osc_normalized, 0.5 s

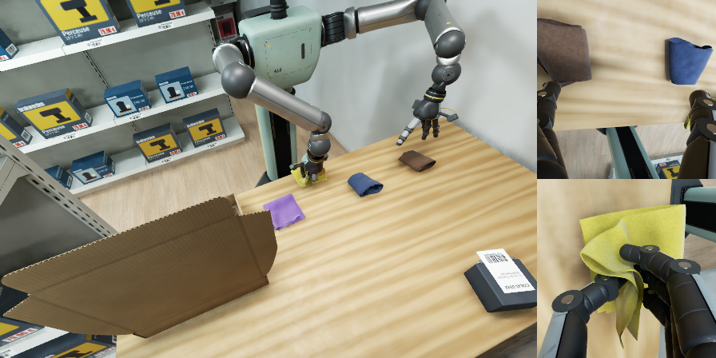R 462 -71 32, -31 0 -95, -95 0 31, 0, tips 0 -6 143, 23 3 145, 0 12 147, -23 5 145. L 582 301 166, 12 -27 -95, 11 -95 29, 126, tips 0 75 145, 23 -102 129, 0 -74 147, -23 -102 129. Base. Camera 1082 -391 805, -65 15 -74, 35 93 -12

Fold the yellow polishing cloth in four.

[0.033, -0.001, -0.011, -0.001, -0.146, 0.000, 0.84, 0.000, -0.098, 0.034, 0.000, 0.050, 0.011, 0.000, 0.042, 0.006, 0.000, 0.039, 0.014, 0.000, 0.000, 0.000, 0.000, 0.000, 0.000, -1.00, 0.000, 0.000, 0.000, 0.000, 0.000, 0.000, 0.000, 0.000, 0.000, 0.000, 0.000, 0.000, 0.000, 0.000, 0.000]
